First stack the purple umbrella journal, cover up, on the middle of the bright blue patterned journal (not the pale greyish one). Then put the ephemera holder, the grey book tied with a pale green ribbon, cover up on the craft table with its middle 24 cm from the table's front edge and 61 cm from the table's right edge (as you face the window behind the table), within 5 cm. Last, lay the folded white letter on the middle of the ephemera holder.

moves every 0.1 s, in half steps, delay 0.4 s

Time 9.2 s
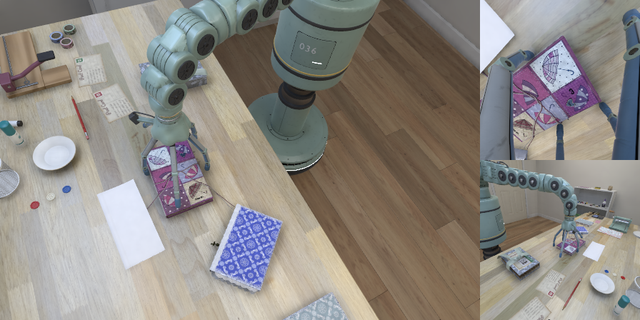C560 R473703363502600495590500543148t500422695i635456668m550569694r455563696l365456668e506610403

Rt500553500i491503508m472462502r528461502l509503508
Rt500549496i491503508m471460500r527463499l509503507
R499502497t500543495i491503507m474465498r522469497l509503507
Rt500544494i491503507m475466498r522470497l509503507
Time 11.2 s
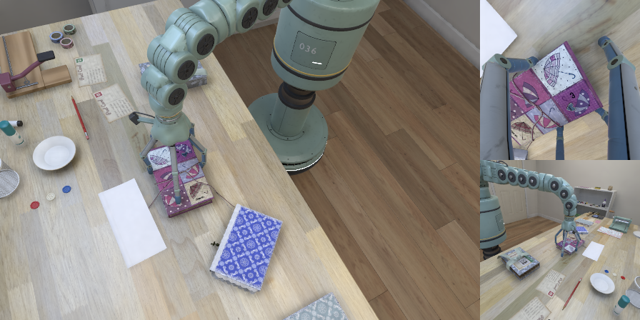C560 R473703363502600494590501543121t500427692i603466689m538552691r463551692l381461680e506609403

Rm474464494r526464493
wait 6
R503476499
R504452495498502499500
R519436478496510498500t500561488l510503506
R537438462496518500500
R557454438495524502500
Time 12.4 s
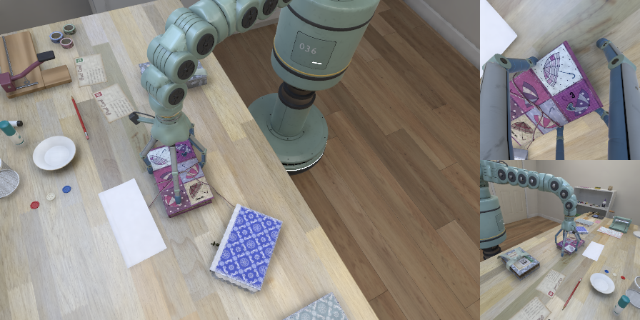C560 R473703363502600494590501543119t500427692i602467689m537551691r464550692l381461681e506608403

R568474428496528500500
R574488424496532500500
R576490425494532499500
R579490428491532500500
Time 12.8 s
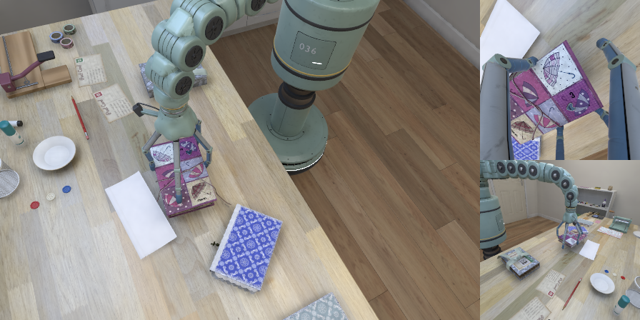C560 R478691357501600491594502535118t500427692i602467689m536550691r464549692l383462682e509597402

R580496431492532499500
R583496433492530499500
R583498434492530499500
R585498438490530498500
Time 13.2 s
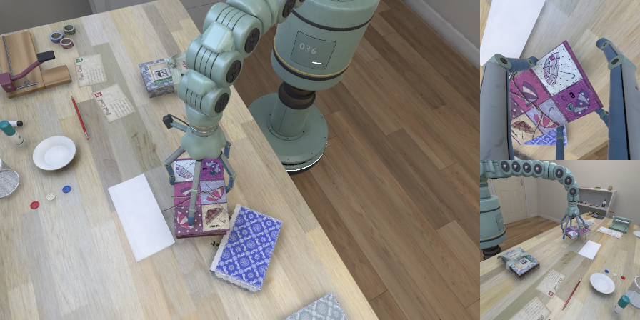C560 R494688341498599488599503512118t500427692i602467689m536550691r464549692l383462682e521594393

R586500440490530498500
R577504447493526497500
R562512456495520498500
R537524473498512499500
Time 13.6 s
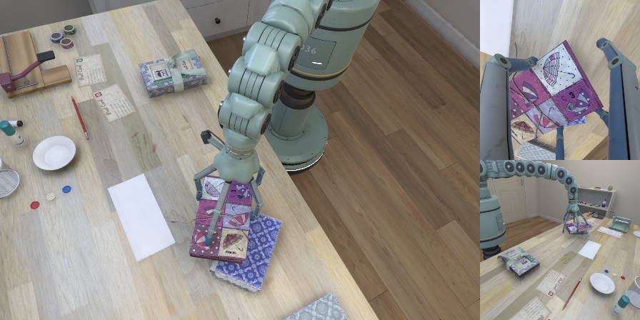C560 R512688327496599484599502488118t500427692i602467689m536549691r464549692l383462682e534594386

R517530488501506498500
R504524495
Rm475466493r525465492l510503506
hold
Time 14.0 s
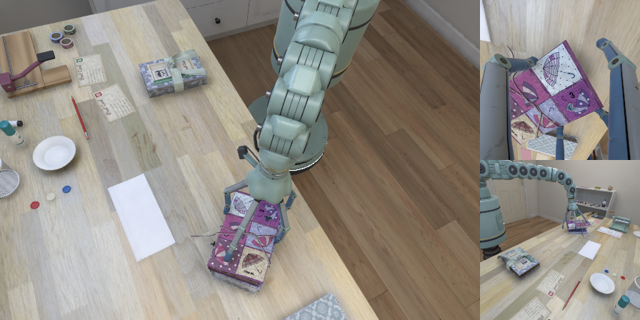C560 R527690317495598481596499471117t500427692i602467689m536549691r465549692l383462682e546598380

hold
Rl508503505
hold
hold
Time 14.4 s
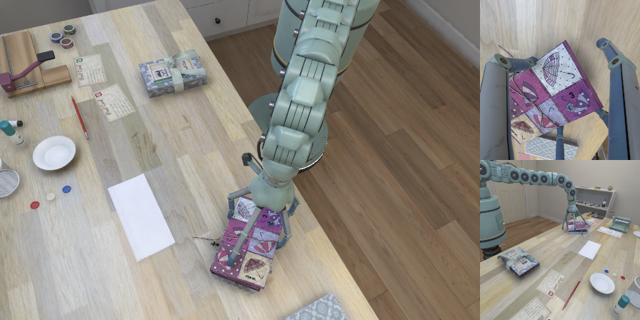C560 R528694316495598481595499469117t500427692i602467689m535549691r465549692l384462682e548606379

Rl507502504
hold
hold
hold
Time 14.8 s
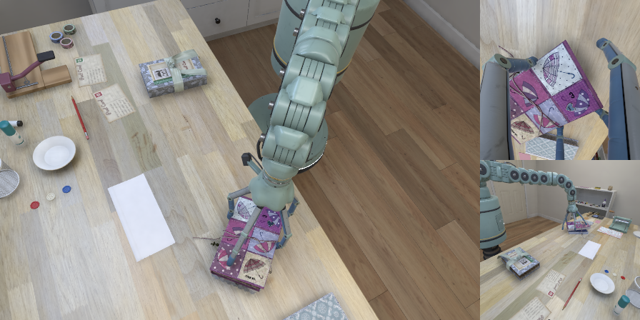C560 R528694316495598481595499470117t500427692i602467689m535549691r465548692l383462683e548605379

R500502500
R500508500
R500510500
R500510500
R500510500
R500510500
R500498500
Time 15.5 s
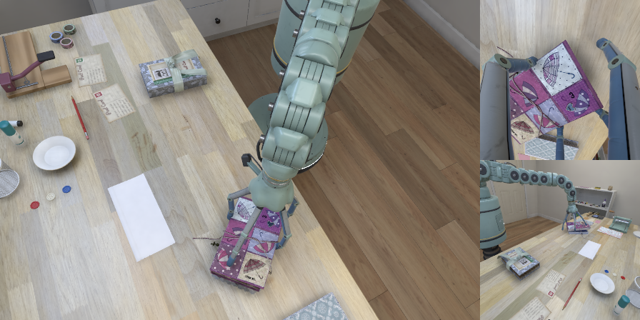C560 R528695316495598482595499470117t500427692i602467689m535549691r465548692l383462682e548606379

hold
hold
hold
hold
